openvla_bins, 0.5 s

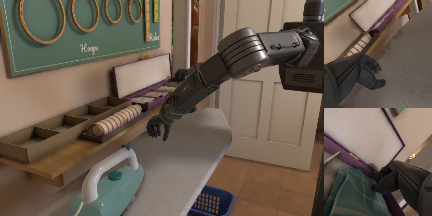R 97 -175 1778, -40 65 65, -57 -73 38, 10, tips 12 29 104, 18 51 106, 3 51 105, -11 51 102, -23 53 92. L -2 104 1040, -2 90 44, 59 37 -71, 26, tips 12 -20 104, 18 -59 105, 3 -59 105, -11 -59 102, -24 -60 92. Base. Camera 1366, 0 -95 -30

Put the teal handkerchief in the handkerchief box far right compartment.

126 131 121 128 128 128 33 128 128 128 128 128 128 128 128 128 128 128 128 128 128 128 128 128 128 128 128 128 82 128 128 128 128 128 128 128 128 128 128 128 128 128 128 128 128 128 128
